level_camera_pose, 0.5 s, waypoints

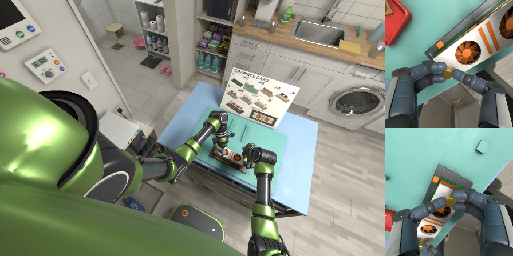R 301 872 322, 0 100 0, 9 0 -100, 7, tips 0 -12 129, 12 12 130, -12 11 130. L 154 872 395, 0 100 0, 34 -1 -94, 7, tips 0 13 129, 12 -12 130, -12 -11 129. Base. Camera 948, 0 85 53, 100 0 0
R575718330500600500509500400007t500500500i500500500m500500500 L538718349500600500534499406007t500500500i500500500m500500500 B500500500

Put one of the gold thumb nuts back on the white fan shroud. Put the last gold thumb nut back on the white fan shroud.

R575718330500600500556499417013t500496500i500504500m500504500 L539718349500600500575500434013t500503499i500496499m500496500
